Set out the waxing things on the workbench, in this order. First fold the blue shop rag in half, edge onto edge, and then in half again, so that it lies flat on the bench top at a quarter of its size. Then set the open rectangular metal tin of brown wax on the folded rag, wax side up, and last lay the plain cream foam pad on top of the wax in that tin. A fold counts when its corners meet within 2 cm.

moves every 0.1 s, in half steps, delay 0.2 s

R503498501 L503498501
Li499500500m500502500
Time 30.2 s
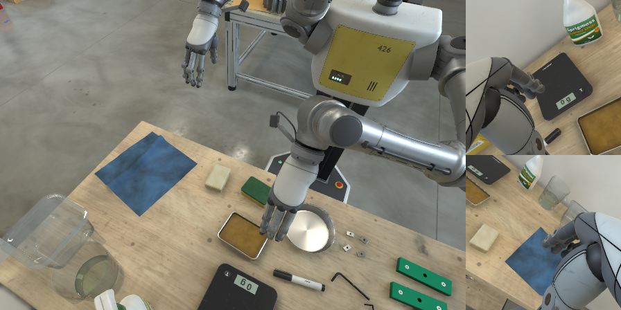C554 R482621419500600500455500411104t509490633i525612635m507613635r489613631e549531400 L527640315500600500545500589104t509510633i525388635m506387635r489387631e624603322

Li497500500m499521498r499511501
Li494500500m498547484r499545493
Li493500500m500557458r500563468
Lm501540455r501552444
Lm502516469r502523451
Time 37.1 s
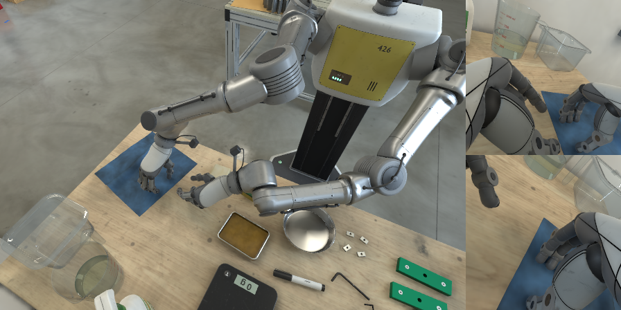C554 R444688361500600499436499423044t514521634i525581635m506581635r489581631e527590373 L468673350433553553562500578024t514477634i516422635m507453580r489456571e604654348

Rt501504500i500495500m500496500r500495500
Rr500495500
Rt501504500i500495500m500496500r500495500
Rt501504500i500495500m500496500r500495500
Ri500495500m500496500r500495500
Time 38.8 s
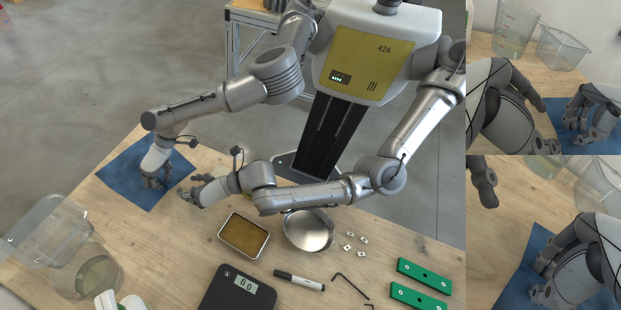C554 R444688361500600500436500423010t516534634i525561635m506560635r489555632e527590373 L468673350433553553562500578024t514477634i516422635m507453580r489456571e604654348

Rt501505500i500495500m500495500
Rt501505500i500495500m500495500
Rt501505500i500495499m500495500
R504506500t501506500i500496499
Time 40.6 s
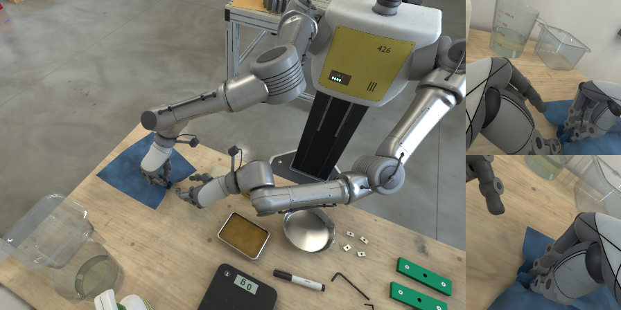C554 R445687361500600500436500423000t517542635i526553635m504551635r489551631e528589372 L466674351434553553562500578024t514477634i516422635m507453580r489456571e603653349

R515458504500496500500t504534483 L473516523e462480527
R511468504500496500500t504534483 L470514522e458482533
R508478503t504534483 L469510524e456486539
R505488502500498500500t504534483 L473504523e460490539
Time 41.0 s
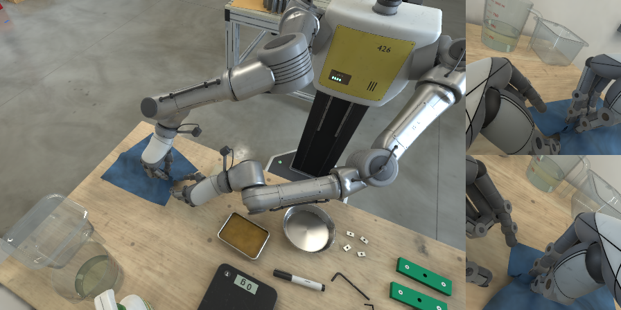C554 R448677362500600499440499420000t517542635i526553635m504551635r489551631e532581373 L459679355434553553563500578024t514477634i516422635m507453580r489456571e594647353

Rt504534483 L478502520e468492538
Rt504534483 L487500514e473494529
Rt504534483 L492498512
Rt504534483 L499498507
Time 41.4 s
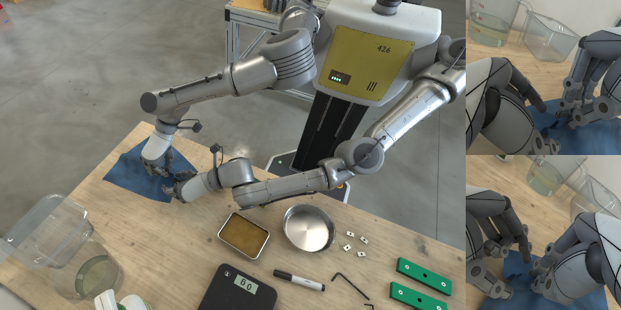C554 R448675362500600499441499419000t517542635i526553635m504551635r489551631e532580373 L453680359434553553563500578024t514477634i516422635m507453580r489456571e588645360

Rt504534483
Rt504534483
Rt504534483
Rt504534483
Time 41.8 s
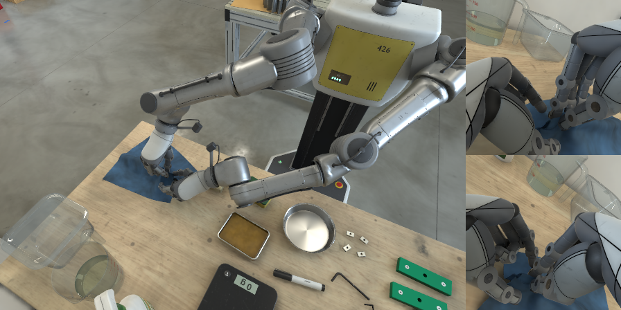C554 R448675362500600499441499419000t517542635i526553635m504551635r489551631e532580373 L452681359434553553562500578024t514477634i516422635m507453580r489456571e587645361

Rt504534483
Rt504534483 L509494505
Rt504534483
Rt504534483
Rt504534483 L508494503
Rt504534483
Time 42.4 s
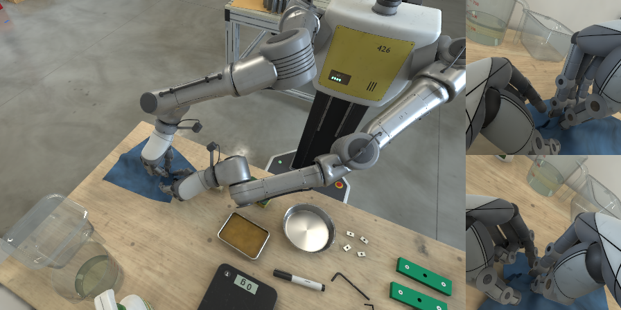C554 R448675362500600499441499419000t517542635i526553635m504551635r489551631e532580373 L452681359433553553562500578024t514477634i516422635m507453580r489456571e587644361

Rt504534483
Rt504534483
Rt504534483
Rt504534483
Rt504534483
Rt504534483
Rt504534483
Rt504534483
Rt504534483
Rt504534483
Rt504534483
Rt504534483
Rt504534483
Rt504534483
Rt504534483
Rt504534483
Rt504534483
Rt504534483
Rt504534483
Rt504534483
Rt504534483
Rt504534483
Rt504534483
Rt504534483
Rt504534483
Rt504534483
Rt504534483
Rt504534483
Rt504534483
Rt504534483
Rt504534483
Rt504534483
Rt504534483
Rt504534483
Rt504534483
Rt504534483
Rt504534483
Rt504534483
Rt504534483 Lt501498500
Rt504534483 Lt501494500i500504500
Rt504534483
Rt504534483 Lt501495500i500504500
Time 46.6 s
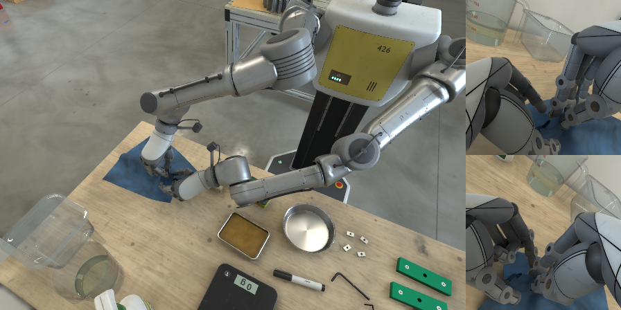C554 R448675362500600499441499419000t517542635i526553635m504551635r489551631e532580373 L452680359434553553562500578023t514477634i516422635m507453580r489456571e587644360

Rt504534483 Lt501496500i500504500
Rt504534483 Lt501496500i500504500
Rt504534483 Lt501496500i500504500
Rt504534483 Lt501496500i500504500
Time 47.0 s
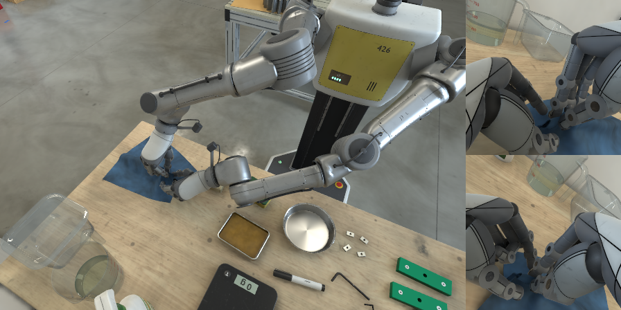C554 R448675362500600499441499419000t517542635i526553635m504551635r489551631e532580373 L452680359434553553562500578013t515470634i517427635m507453580r489456571e587644360

Rt504534483 Lt501496500i500504500
Rt504534483 Lt501496500i500504500
Rt504534483 Lt501496500i500504500
Rt504534483 Lt500496500i500505500
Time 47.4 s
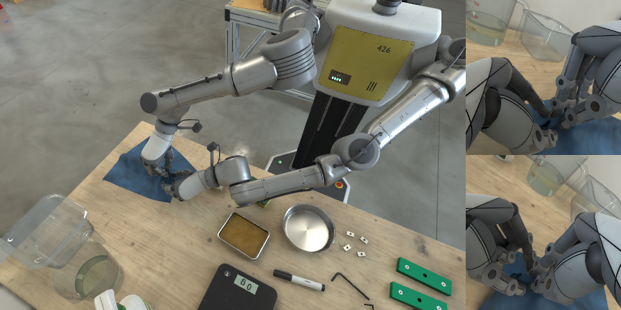C554 R448675362500600499441499419000t517542635i526553635m504551635r489551631e532580373 L452680359434553553562500578007t516465634i517431635m507453580r489456571e587644360

Rt504534483 Lt500496500i500505500
Rt504534483 Lt501496500i501505500
Rt504534483 Lt501496500i501505500
Rt504534483 Lt501496500i501505500
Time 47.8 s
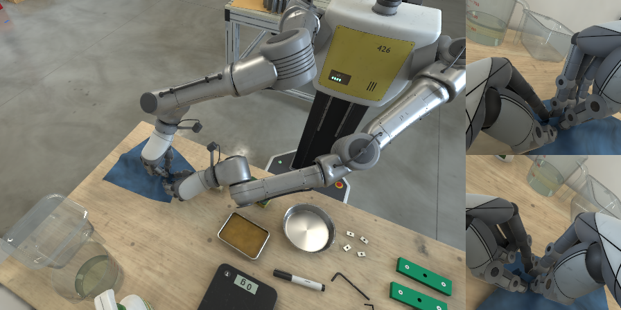C554 R448675362500600499441499419000t517542635i526553635m504551635r489551631e532580373 L452680359434553553562500578000t517461634i517437636m507453580r489456571e587644360

Rt504534483 Lt501495500i500505500
Rt504534483 Lt501494500i500506499
Rt504534483 Lt501493499i501507498
Rt504534483 Lt501492498i501508498
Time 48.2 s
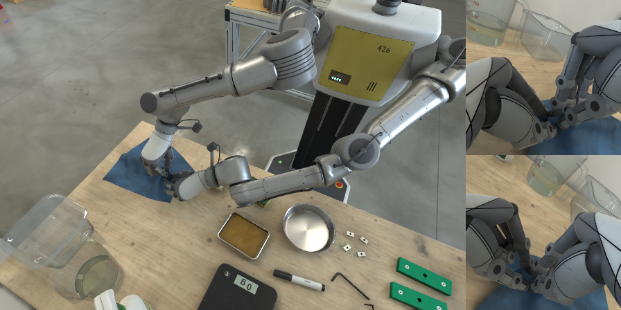C554 R448675362500600499441499419000t517542635i526553635m504551635r489551631e532580373 L452680359434553553562500578000t517458635i518441636m507453580r489456571e587644360

Rt504534483 Lt503479492i504520492m500500498r500500498
Rt504534483 Lt504467485i506532485m500500496r500500497
Rt504534483 Lt505462481i508536481r500500497
Rt503527488i496487494m501494496r500503500 Lt505462481m500500497r500500497
Rt501510496i498501499m502504499r500509500 Lt505462481m500500497r500500497
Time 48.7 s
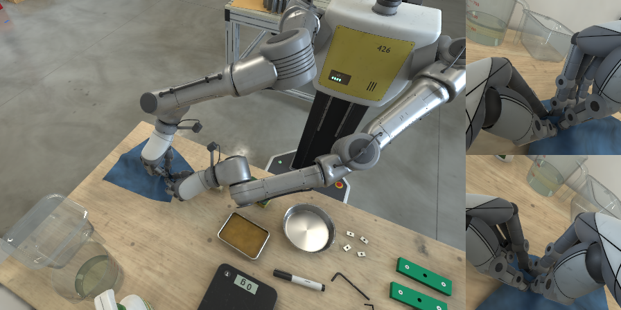C554 R448675362500600499441499419000t517542635i526553635m504551635r489551631e532580373 L452680359434553553562500578000t517458636i518443636m507453577r489456569e587644360

Rt499496499i499509500m502512500r500513500 Lt504468486i506530486m500500497r500500497
Rt499492500i498511500m502513500r500511500 Lt503476491i504522491m500500497r500499497
Rt498491501i499512500m501511500r500507500 Lt502480493i503518493m500500497r500499497
Ri500512501m500504501 Lt502479493i503518493m500500497r500499497
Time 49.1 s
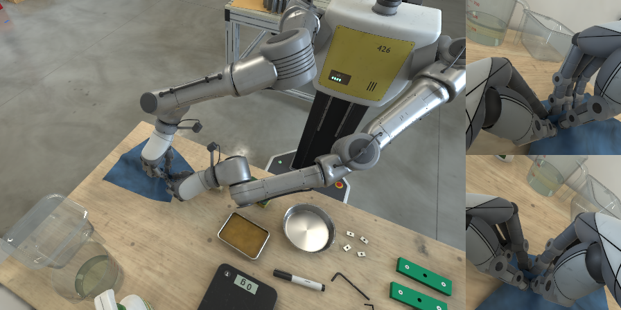C554 R448675362500600499441499419005t517539634i525558634m506562635r489563631e532580373 L452681359434553553562500578000t517458636i518443636m507453573r489456565e587644360

Rt500499500i500509500 Lt502479493m500500497r500499497
R501496502t500499500i500502500m500501500r500502500 Lt502479493m500499497
R492484508t499496500i500502500m500504499r500505500 Lt502479492r500499498
R479470518t499492500i500504501m500508500r500508500 Lt503479492i504520492m500499499r500499499
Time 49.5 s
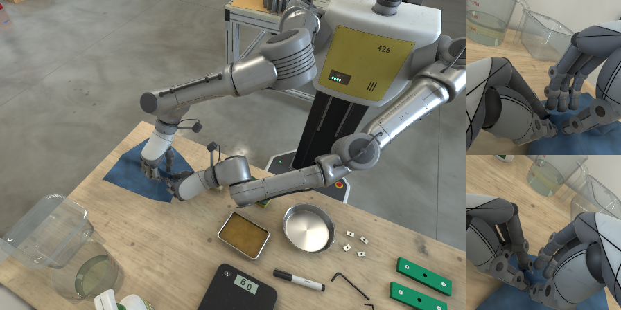C554 R448675362500600499441499419018t516535634i525570635m506567636r489567631e532580373 L452680359434553553562500578000t517458636i518443636m507453569r489455561e587644360

R460466533t498490500i500508500m500510500r500510500 Lt503478492
R442474547500498500500t498490500i500509500m500510500r500510500 Lt503477491i504521491
R429492557e434544513 L502496506t503476491i504522491
R421506560500496500500e429570513 L501496506t503476491
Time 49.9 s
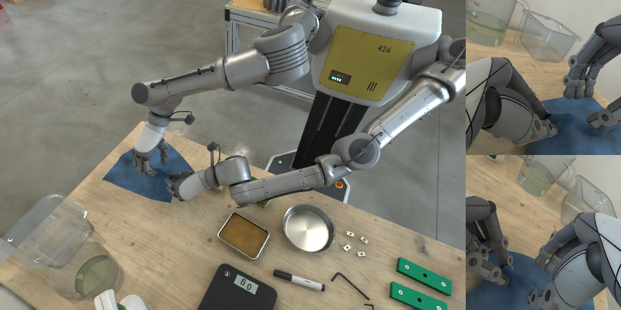C554 R440669368500600500441499419037t514524634i525578635m506578635r489578631e525579376 L452680359433553553562500578000t517458636i518443636m507452568r489454560e587644360

R421514560500496500500 L501496506t503475490i504523490
R420516563501496502500 L502496506t503475490i504524490e491492508
R423518564501496502500 L503494507500500500500t503474489i504525489
R428524561498496501500 L506494504t503474489
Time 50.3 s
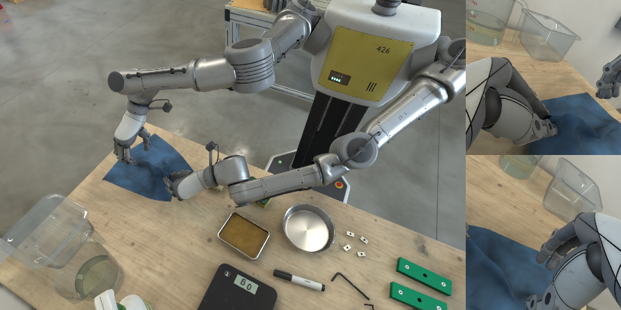C554 R422672381500600500444501417044t514521634i525581635m506581635r489581631e508589381 L451681360434553553562500578000t517458636i518443636m507452568r489454560e586643361

R449540544 Lt503473489i504526489
R475552522 Lt504472488i505526488
R494548507501500502500e481534512 Lt504471488i505527488
R503534501e488524507 Lt504470488
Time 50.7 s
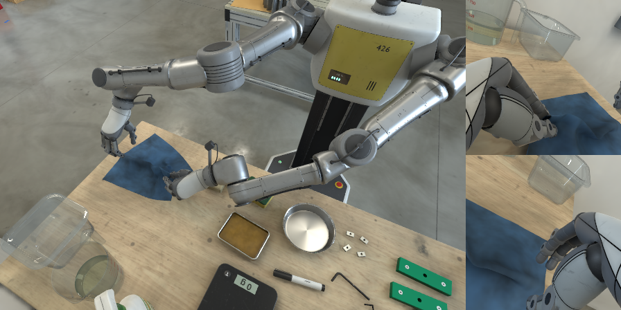C554 R411679390501600500446500416044t514521634i525581635m506581635r489581631e497595388 L450681360434553553562500578000t517458636i518443636m507452568r489454560e586643362

R504516500e494520502 Lt504470487i505528487
Lt504469487
Lt504468486i506528486
Lt504468486i505529486
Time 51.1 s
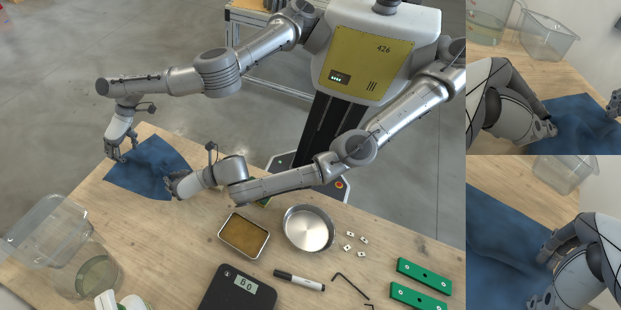C554 R410686390500600500446500416044t514521634i525581635m506581635r489581631e494600389 L451681360434553553562500578000t517458636i518444636m507452568r489454560e586643362

Lt504467485i506530485
Lt504467485i506531485
Lt504466485i506531484
Lt504466484i506532484
Lt504465484i506532483
Lt505464483i507533483
R504496500 Lt505464483i507534482
Lt505463483
Lt505462482i507535481
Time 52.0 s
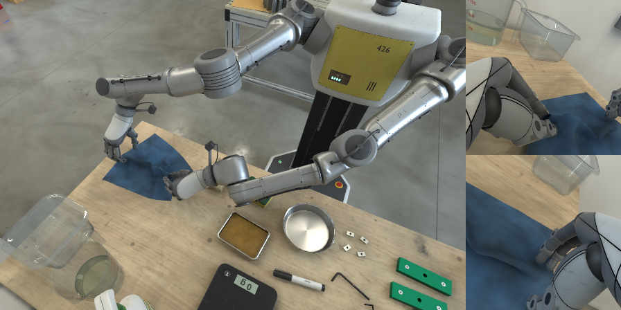C554 R410686390500600500446500416044t514521634i525581635m506581635r489581631e495600389 L451681360434553553562500578000t517458636i518444636m507452568r489454560e586643362

Lt505462482
Lt505462481
Lt505462481
Lt505462481
Lt505462481
Lt505462481
Lt505462481
Lt505462481
Lt505462481
Lt505462481
Lt505462481
Lt505462481
Lt505462481
Lt505462481
Lt505462481
Lt505462481
Lt505462481
Lt505462481
Lt505462481
Lt505462481
Lt505462481
Lt505462481
Lt505462481
Lt505462481
R503498501 Lt505462481
R503506501 Lt505462481
R503516501498502501500 Lt505462481
R504516500 Lt505462481
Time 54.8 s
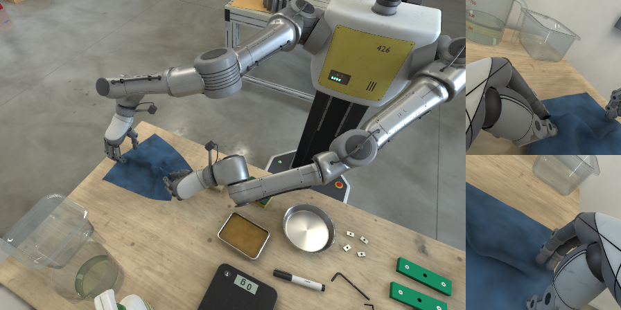C554 R410686390500600500446500416044t514521634i525581635m506581635r489581631e495600389 L451681360434553553562500578000t517458635i518444636m507452568r489454560e586643362

R505510502 Lt505462481
R505508502 Lt505462481
R503506501 Lt505462481
Rt500499500 Lt505462481
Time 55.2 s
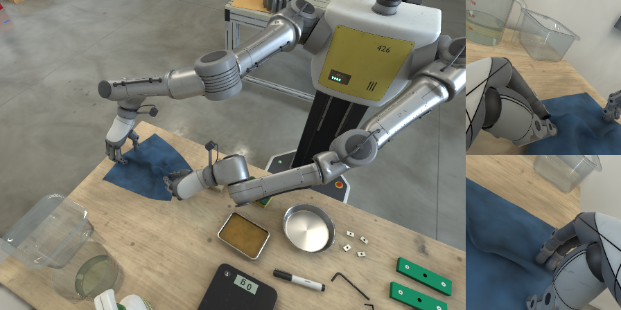C554 R411688390500600500445500417043t514521634i525581635m506581635r489581631e494602389 L451680360434553553562500578000t517458635i518443636m507452568r489454560e586643362

Lt505462481
R503504501 Lt505462481
Rt500501500i500499500m500499501r500499500 Lt505462481
Rt501505500i500496500m500496500r500495500 Lt505462481
Rm500496500 Lt505462481
Ri500496500m500495500r500495500 Lt505462481
R503502501t501504500i500496500m500496500r500495500 Lt505462481
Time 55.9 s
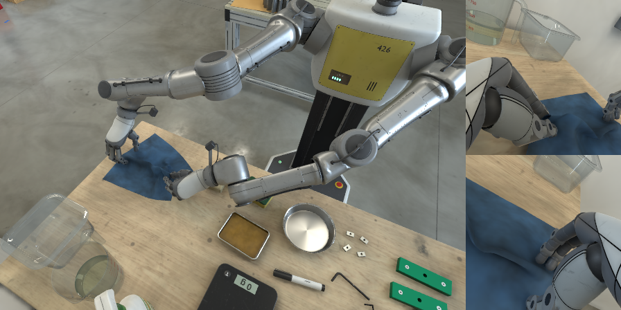C554 R410688390500600500445500417042t514521634i525579635m506579635r489579631e494602389 L451680360434553553562500578000t517458635i518443636m507452568r489454560e586643362

Rt501504500i500496500m500496500r500495500 Lt505462481
Rt501505500i500496500m500496500r500495500 Lt505462481
R504504500i500496500m500496500r500495500 L506496504t505462481
Rt501505500i500496500m500496500r500495500 Lt505462481
